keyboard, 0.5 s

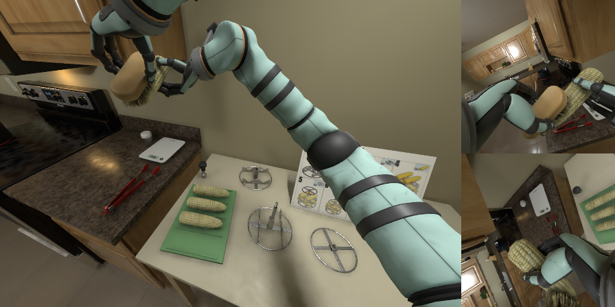R -182 69 413, -98 -19 2, -17 93 32, 33, tips 14 15 104, 18 60 105, 5 61 104. L -174 49 311, -21 87 44, 95 28 -10, 37, tips 14 -13 105, 17 -63 105, 2 -63 105. Base. Camera 1446, 0 60 80, 100 -1 0

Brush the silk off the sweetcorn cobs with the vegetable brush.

R> s1 x15 L> d4 r2 w8 q1 j5 x15
